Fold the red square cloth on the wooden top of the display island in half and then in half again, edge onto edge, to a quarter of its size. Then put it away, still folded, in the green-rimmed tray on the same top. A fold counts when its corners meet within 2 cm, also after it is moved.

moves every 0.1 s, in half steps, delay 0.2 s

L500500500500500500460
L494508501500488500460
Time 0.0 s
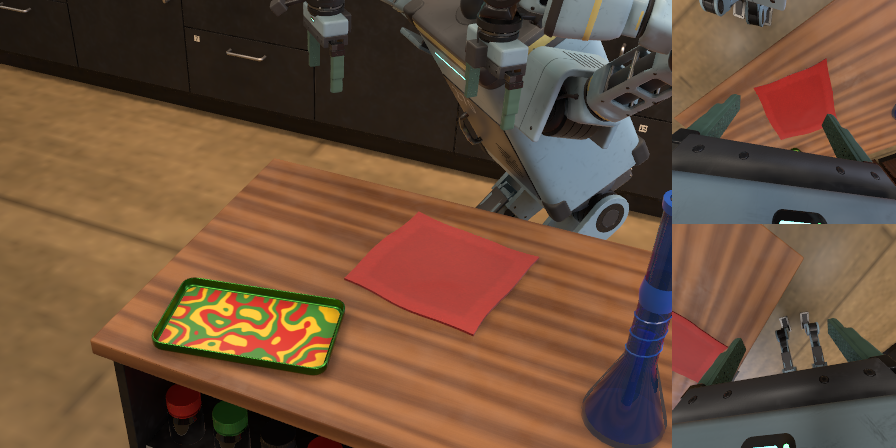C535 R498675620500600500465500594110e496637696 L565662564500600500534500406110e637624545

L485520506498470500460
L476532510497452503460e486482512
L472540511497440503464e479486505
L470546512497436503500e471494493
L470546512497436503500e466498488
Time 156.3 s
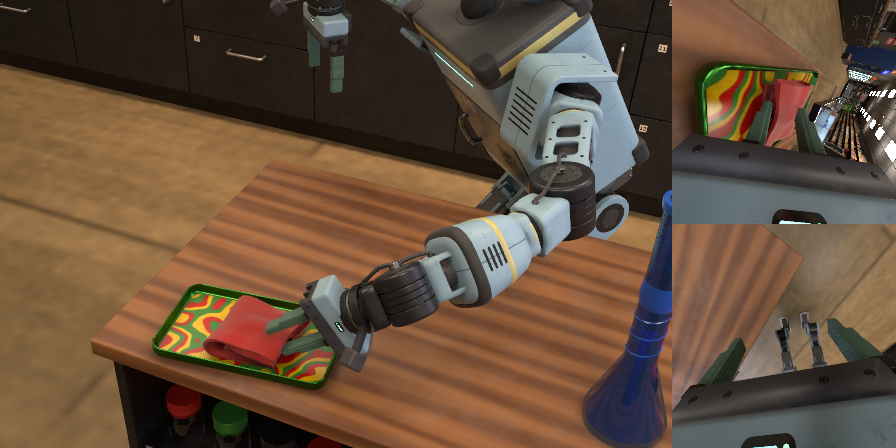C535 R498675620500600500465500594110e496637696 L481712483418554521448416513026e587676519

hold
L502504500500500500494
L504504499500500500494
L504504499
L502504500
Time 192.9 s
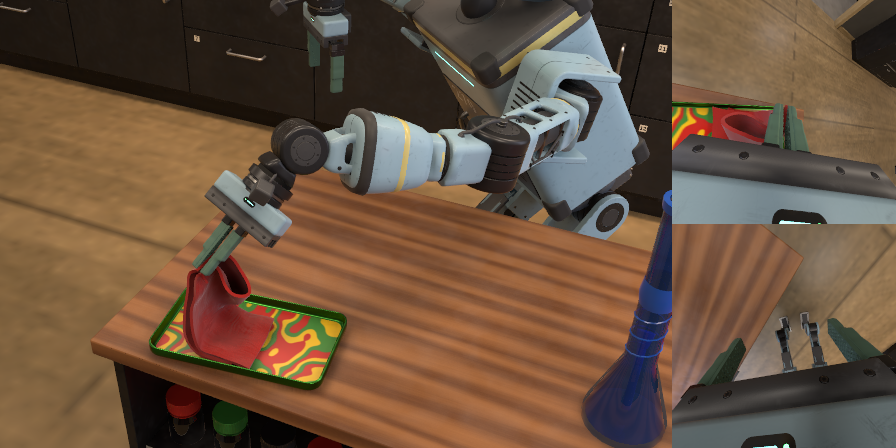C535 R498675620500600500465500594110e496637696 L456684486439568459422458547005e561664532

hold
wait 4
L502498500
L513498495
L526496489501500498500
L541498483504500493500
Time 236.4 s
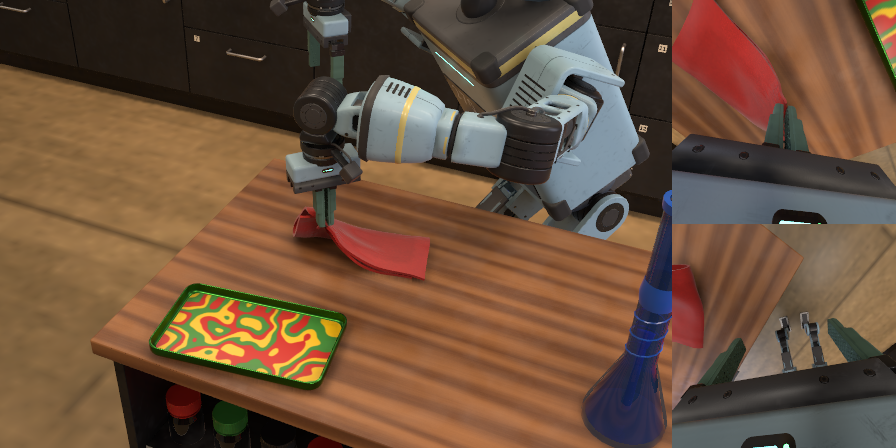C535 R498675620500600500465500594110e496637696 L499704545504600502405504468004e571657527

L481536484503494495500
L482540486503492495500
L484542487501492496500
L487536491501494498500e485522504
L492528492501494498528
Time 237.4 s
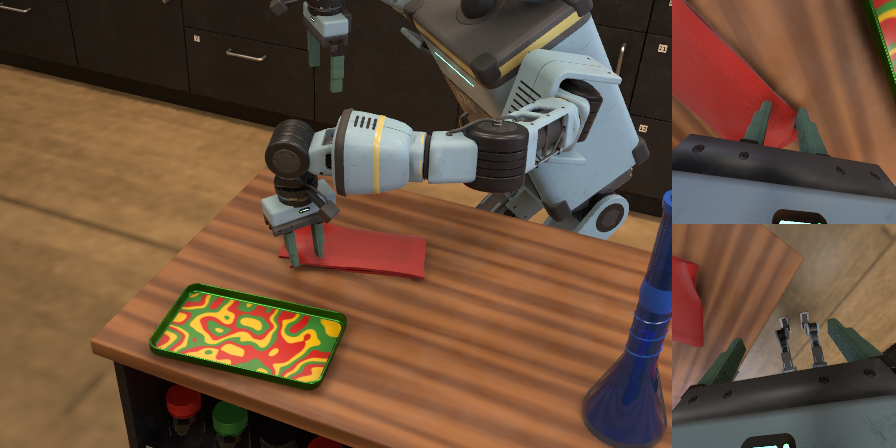C535 R498675620500600500465500594110e496637696 L491718539511599504410512459034e562664531

L506452499498512507503
L520454499496520509500
L535466501496526509500e545492474
L557478506498528507500e561500466
L577488511500530506503e575502462
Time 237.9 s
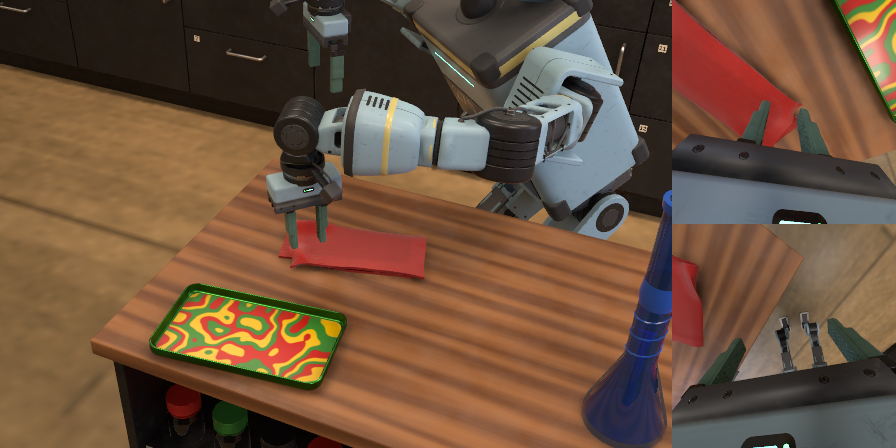C535 R498675620500600500465500594110e496637696 L494707539503600500404503472037e568659529

L586494513501530504500e582504465
L586498515500530502500e577510470
L582502512500530500500e570514476
L575510512502528500500e565520479
L571518511501528498500
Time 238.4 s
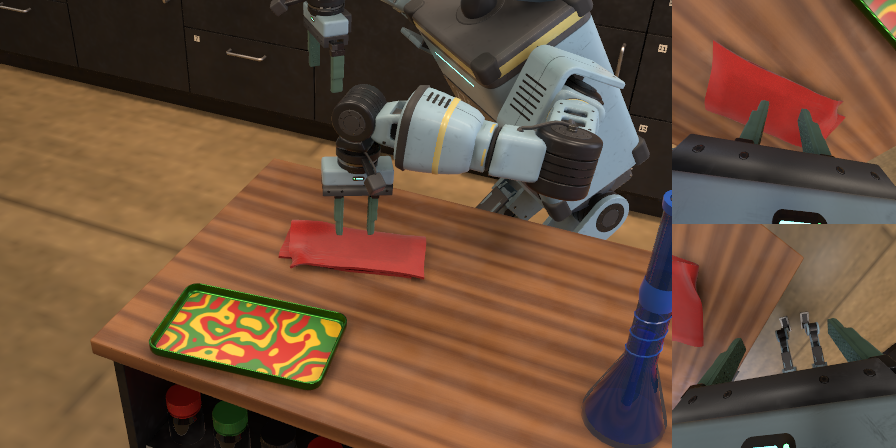C535 R498675620500600500465500594110e496637696 L515706542499600499400499500040e589661520

L567524512500530498500
L556524510500526498500
L543520508502518500500
L523512502502510500500
L508506500
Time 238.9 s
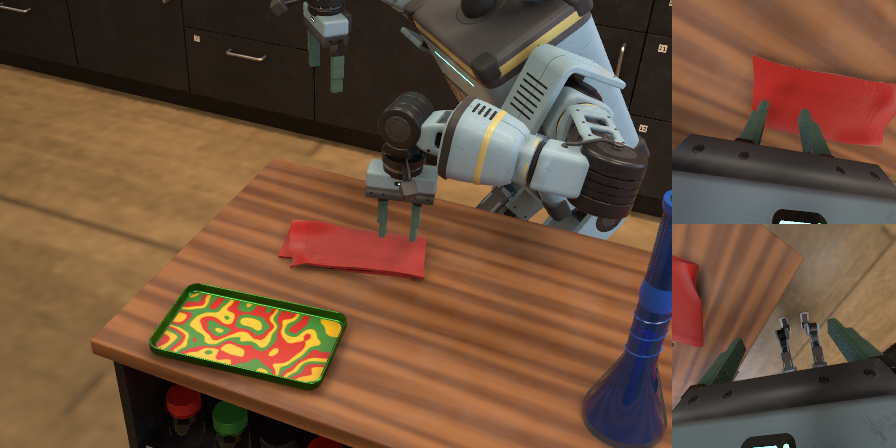C535 R498675620500600500465500594110e496637696 L532711545500600500403500523040e603666517

hold
hold
hold
L498504500
L496508501
L494510501
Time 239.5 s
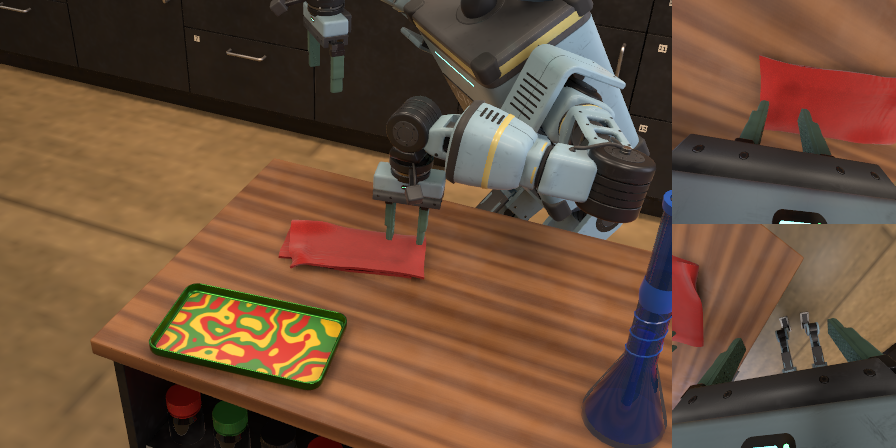C535 R498675620500600500465500594110e496637696 L533712545500600500403500524040e604666517

L495510503
L497510503
L496510501
L494512501
L494512501500498498500
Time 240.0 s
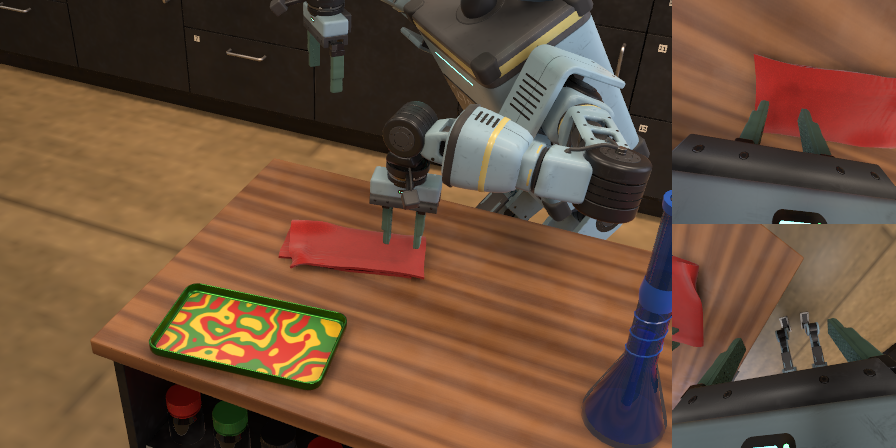C535 R498675620500600500465500594110e496637696 L531715545500600500403500524040e603667517

L496510501
L498510500500500500500
L500512500
L502512500
L502512501
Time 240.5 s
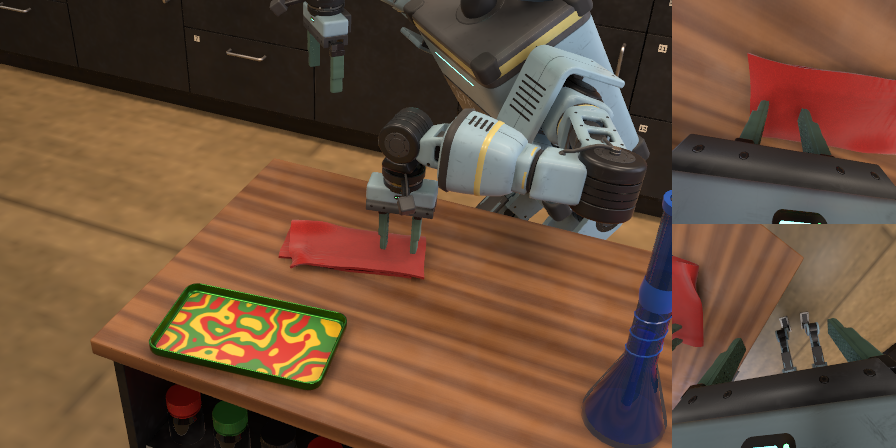C535 R498675620500600500465500594110e496637696 L530718545501600500403501524040e601667517

L500512502
L500510500
L500500500
hold
hold
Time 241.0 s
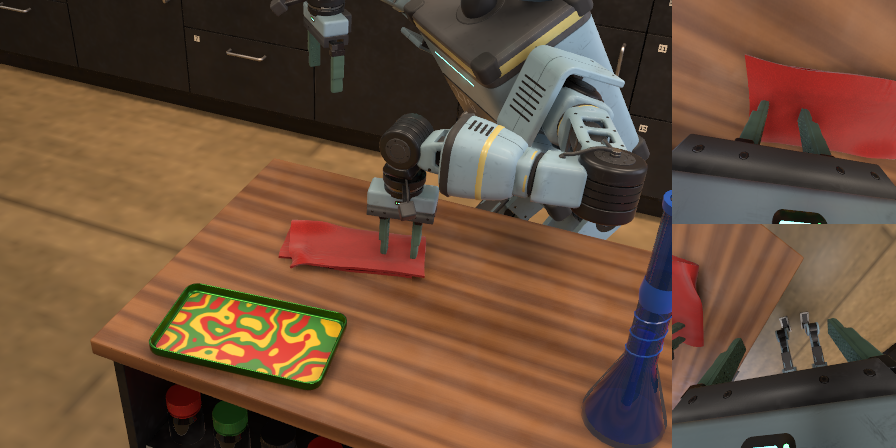C535 R498675620500600500465500594110e496637696 L531720545500600500403500524040e602668517

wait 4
L506502499
L514502497
L527502491
L540502488
L550502485
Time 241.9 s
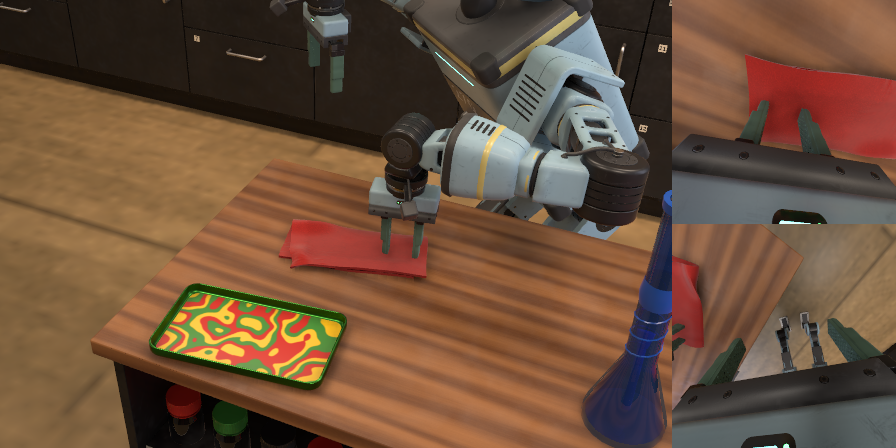C535 R498675620500600500465500594110e496637696 L532720545500600500403500524040e605668516

L556500484
L553500482
L546502484
L531502490
L515496496
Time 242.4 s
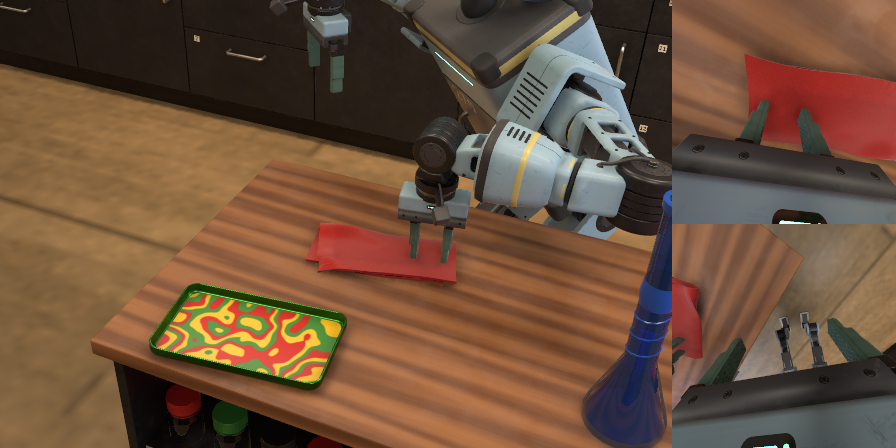C535 R498675620500600500465500594110e496637696 L546720541500600500403500524040e619673517

L506468499
L500444500
L498456500
hold
hold
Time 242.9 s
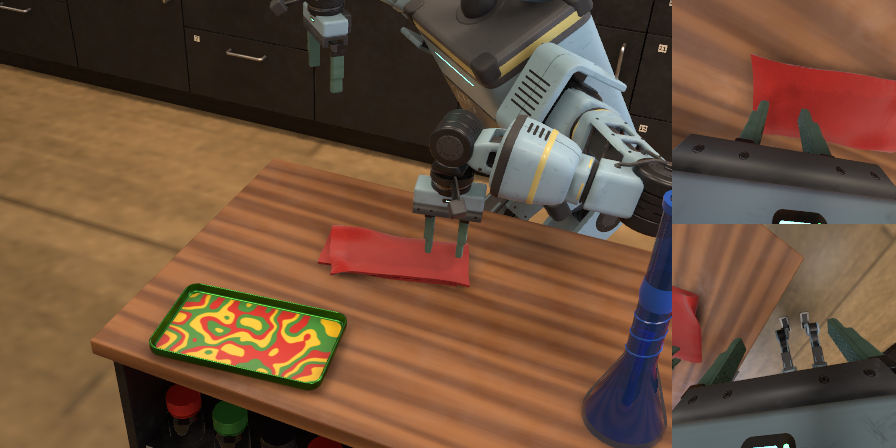C535 R498675620500600500465500594110e496637696 L549714540500600500403500524040e621672517

hold
hold
L510500483501500506496
L520502466503500512500
L527506454502500516500
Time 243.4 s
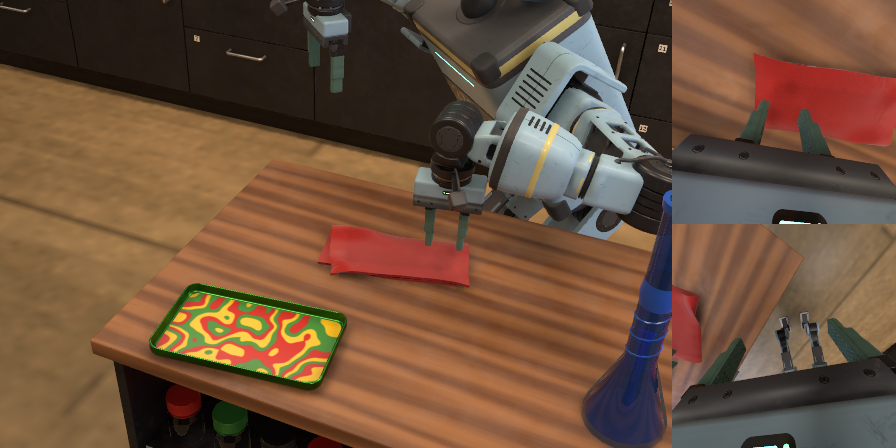C535 R498675620500600500465500594110e496637696 L549712540500600500403500524040e620672517

L529512451503500518500
L525520461504500515500
L517522471503500512500
L508514483
L503506495
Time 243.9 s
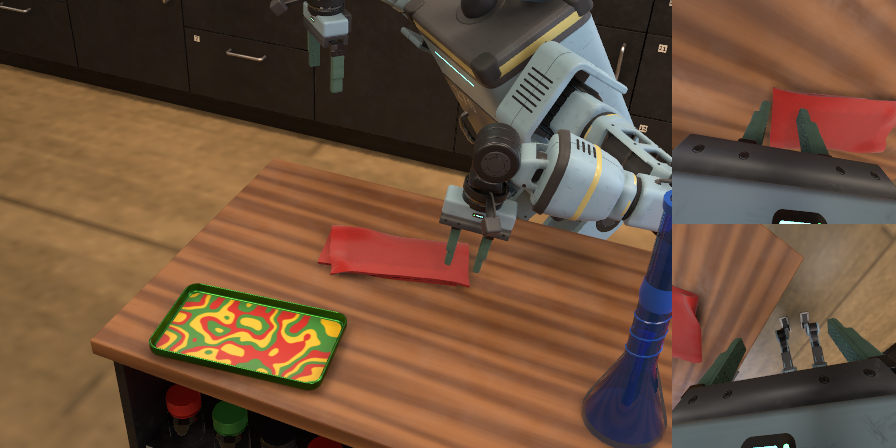C535 R498675620500600500465500594110e496637696 L556716528485599504404485524036e638683521

hold
hold
L500500500500500502496
L502502500
L504506499500500502500
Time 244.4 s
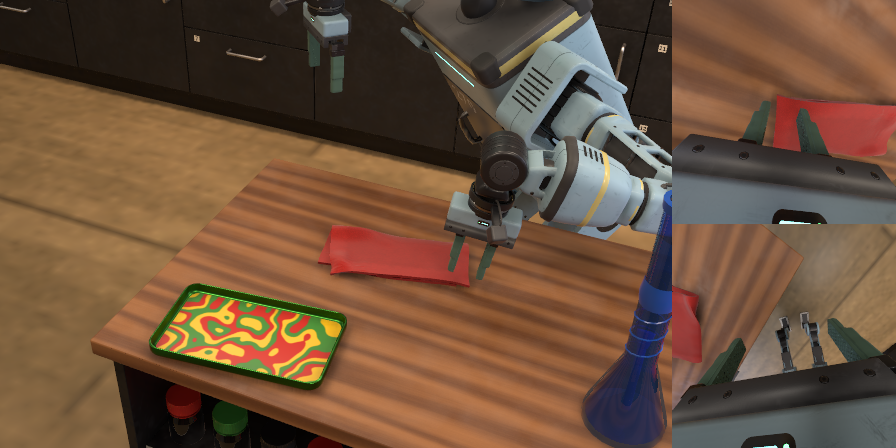C535 R498675620500600500465500594110e496637696 L556717528484599504404484524032e639684522

L502510500500500502500
L500512500
L500512500
L502510501
L502510501
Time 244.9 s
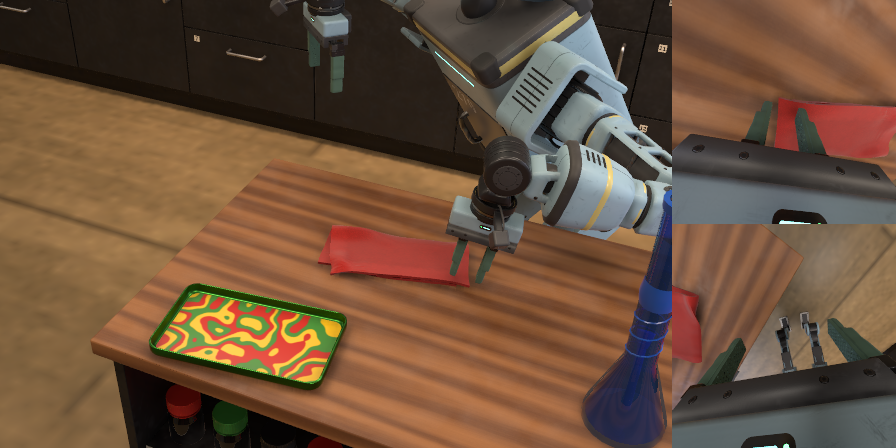C535 R498675620500600500465500594110e496637696 L557719528483598504404482524032e641685522

L500512500
L498512500e502494500
L500512500
L500500500
hold
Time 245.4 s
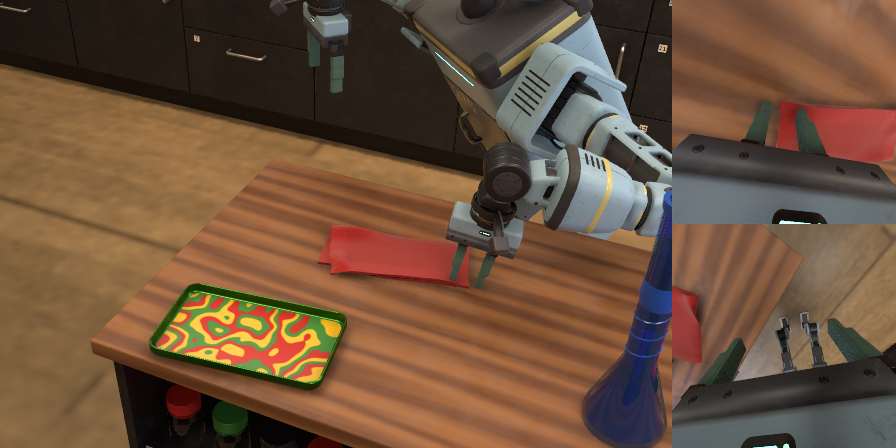C535 R498675620500600500465500594110e496638696 L557721528483598504404482524032e642684523

hold
hold
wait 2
L498502500500500500494
L498502500500500500487
L496502501499500494500
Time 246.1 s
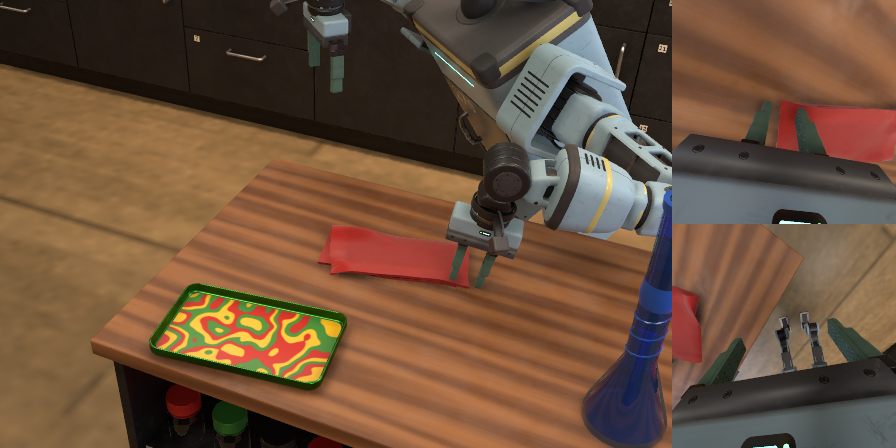C535 R498675620500600500465500594110e496637696 L557721528483598504404482524033e641684523

L494502501497500486493
L492500502495500479500
L492498502493500473500
L494500500492500469500
L494500500492500469493
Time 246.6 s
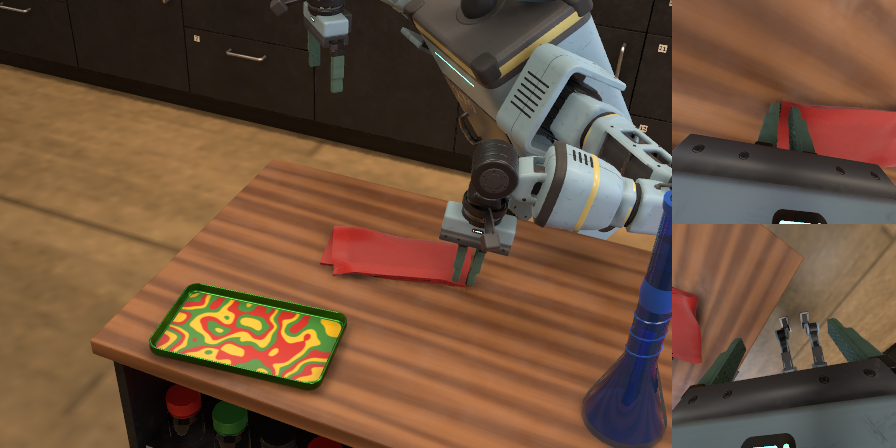C535 R498675620500600500465500594110e496637696 L556721528494600501403494524014e633680519

L494500501494500477493
L494500501497500488500
L492492502500500500500
L488480503502500510500
L481464507504500517500
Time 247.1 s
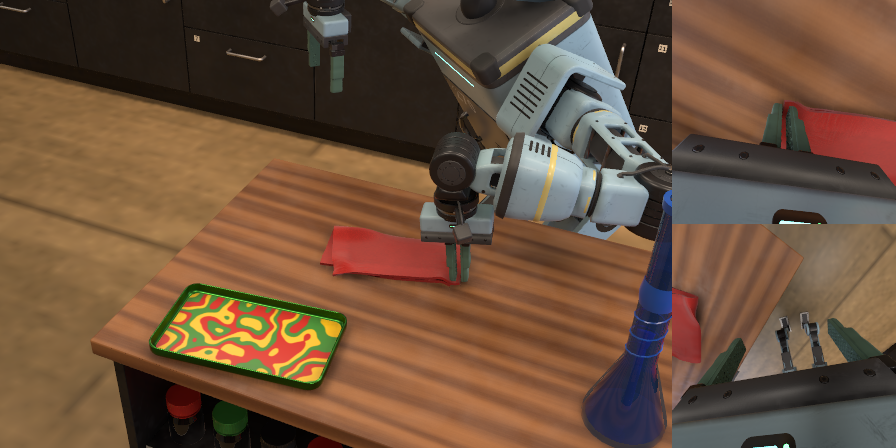C535 R498675620500600500465500594110e496637696 L554720528513599497404514524008e622675517

L478458510505500521500
L485470508504500515495
hold
hold
hold
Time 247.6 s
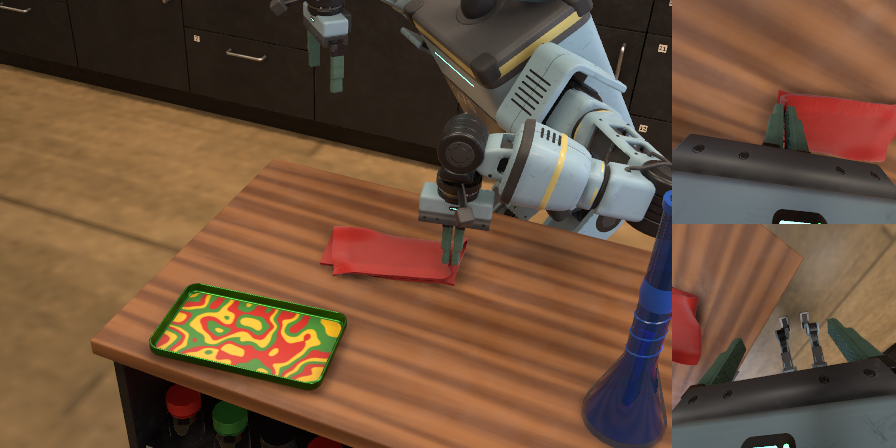C535 R498675620500600500465500594110e496637696 L550712530500600500403500524003e624674517

hold
hold
L500502500502500508500
L500506500504500515500
L504510499505500521500
L505512497506500525500
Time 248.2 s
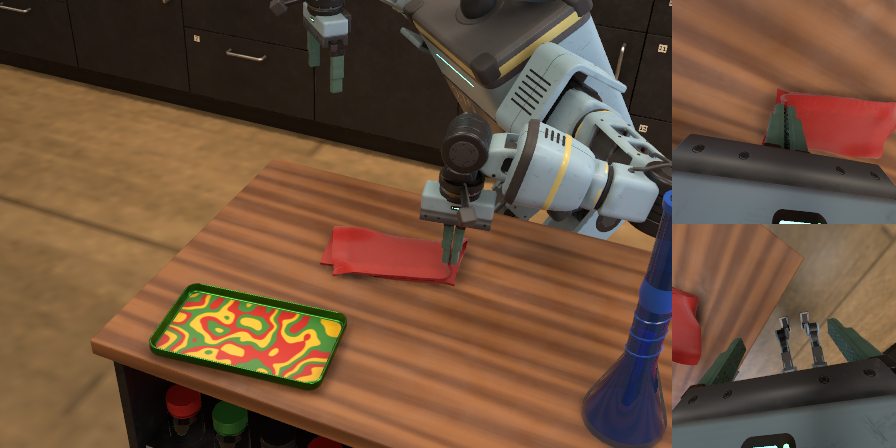C535 R498675620500600500465500594110e496637696 L550713530494600501403494524003e627676518

L507514496507500527500
L508514498507500529500
L508516498507500529500
L508516498507500527500
L508512498506500523500
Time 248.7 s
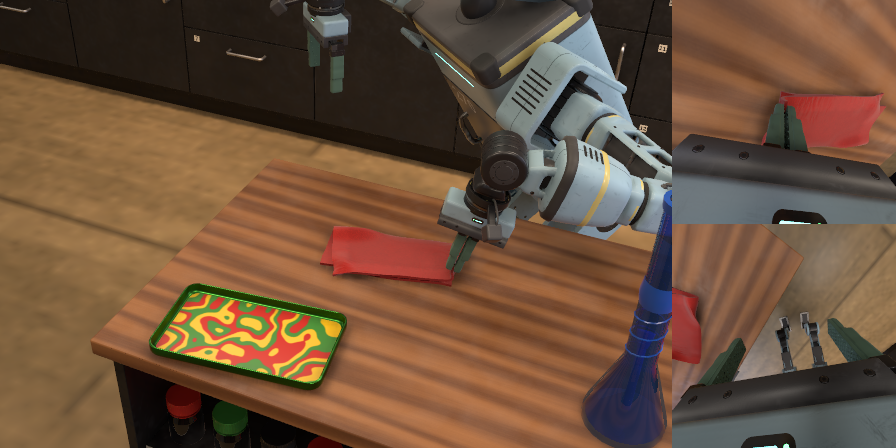C535 R498675620500600500465500594110e496638696 L552716529473596507407472523003e639683522

L506508499504500517515
L506502499501500506500
L508496498499500496511
L508490498496500483500
L508486498493500473504
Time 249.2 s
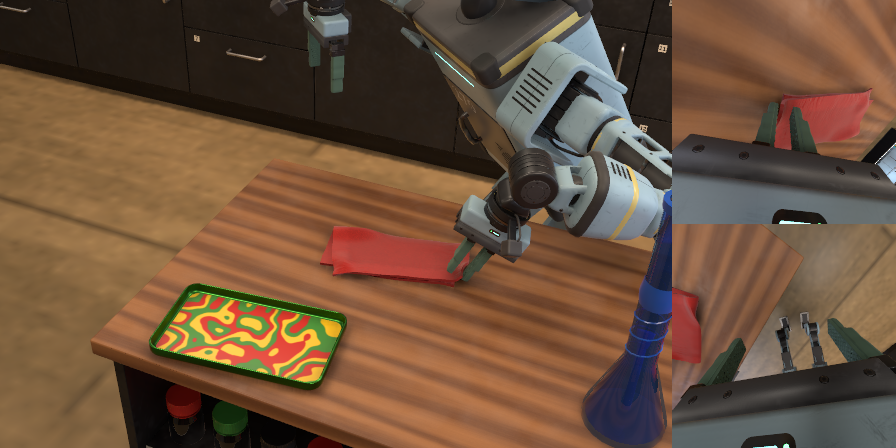C535 R498675620500600500465500594110e496638696 L554718529459591510412458522022e650691528

L502474500492500467500
L500466500492498469500
L498476500495498481500
L500490500
hold
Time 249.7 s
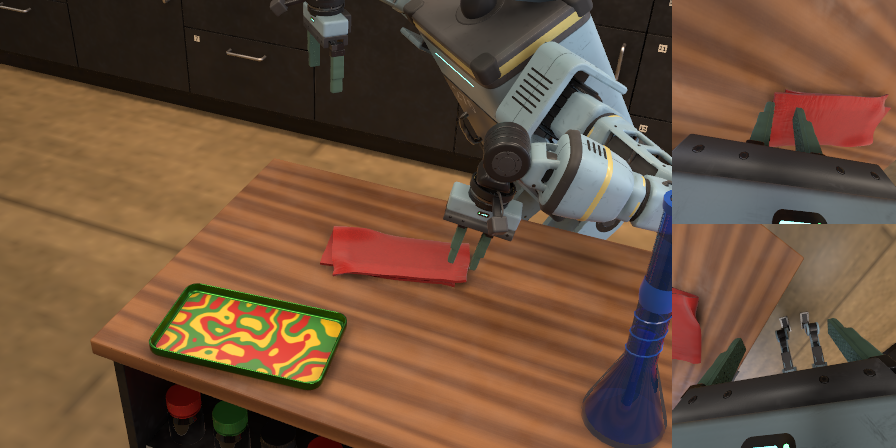C535 R498675620500600500465500594110e496637696 L555712529483598504404482523026e637682521

hold
L475496508499502496504
L447490518500502492509
L420488525499502490500
L407490530497500488503
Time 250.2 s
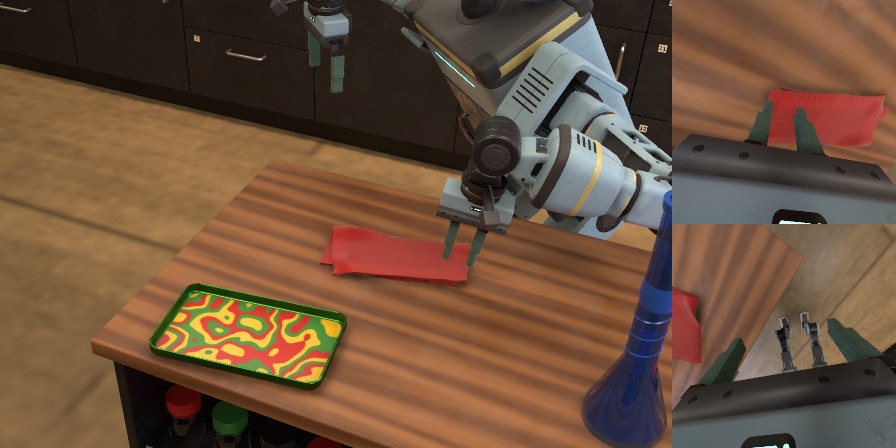C535 R498675620500600500465500594110e496638696 L551711530485599504404485524035e635680520

L401494532497500488500
L398500530498500490503e383450503
L398504528498500492500e381466512
L402508527498500492500
L415510524497500495500
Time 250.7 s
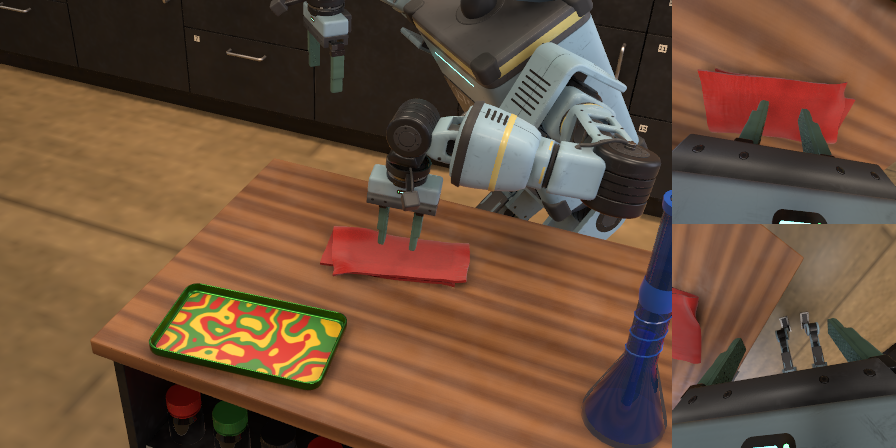C535 R498675620500600500465500594110e496637696 L523709538496600502403496524041e599663518

L435508519497500497500
L465506509
hold
hold
hold
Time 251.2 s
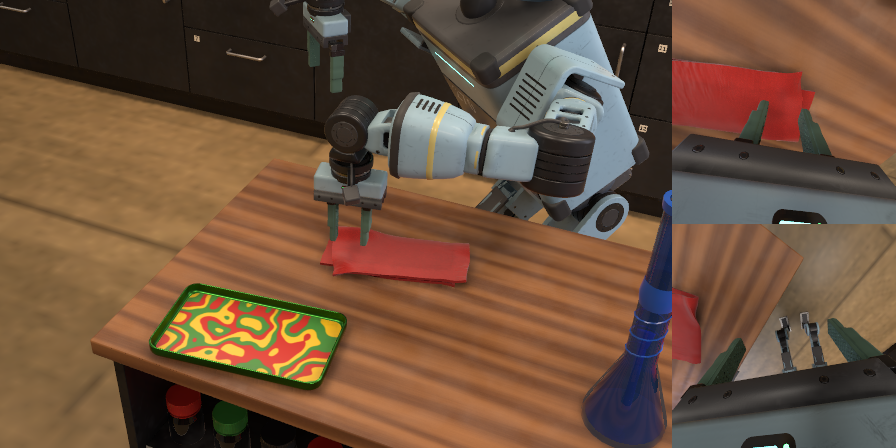C535 R498675620500600500465500594110e496637696 L509711542500600500403500524041e583660522

hold
hold
L495504474499500494500
L490510453498500490500
L490522451498500490500
L494530462498500490500
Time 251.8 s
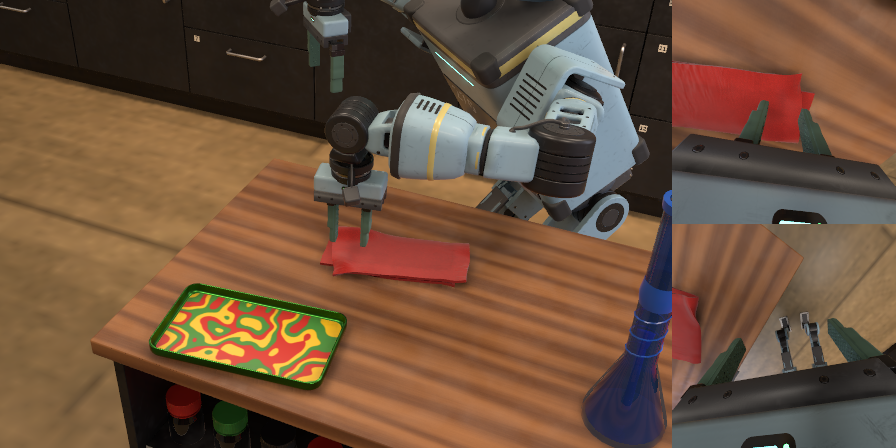C535 R498675620500600500465500594110e496637696 L508711539502600500403502524041e581660523

L498522478
hold
hold
hold
L500502500e500508498
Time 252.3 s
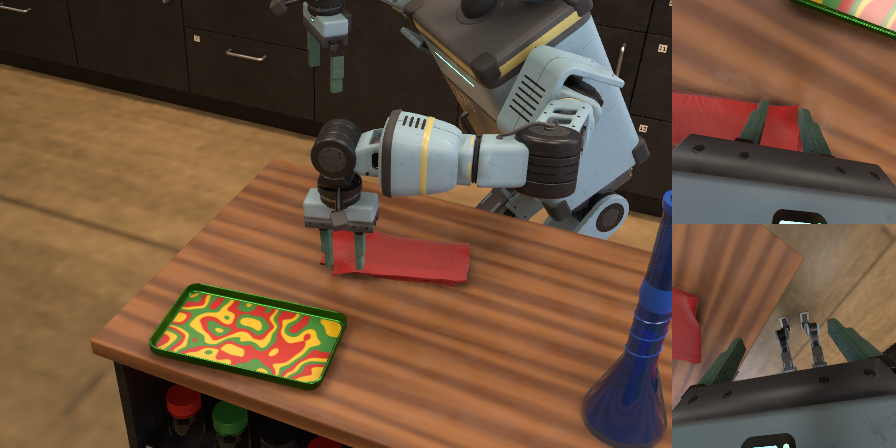C535 R498675620500600500465500594110e496637696 L507716532508600499403508524041e579661523

L500506500
L500512500
L498512500
L498512500
L500512500
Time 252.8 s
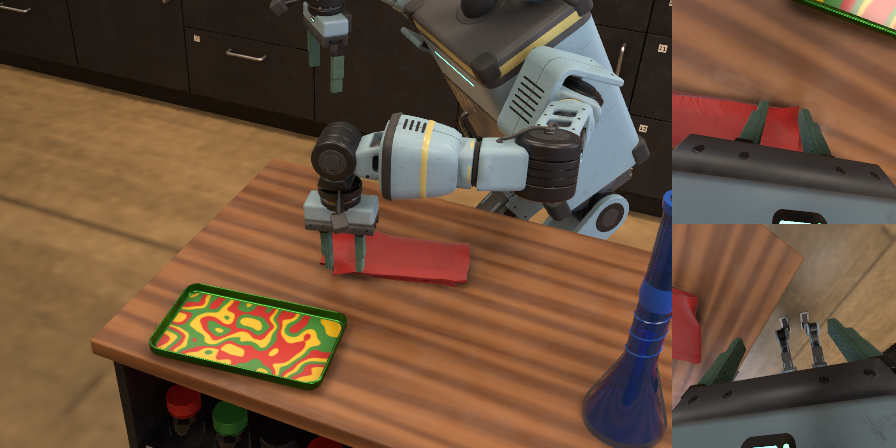C535 R498675620500600500465500594110e496637696 L507717532507600499403508524041e579662523

L500512500
L500512502
L500512502
L500512500498500500497
L500512500500500500496
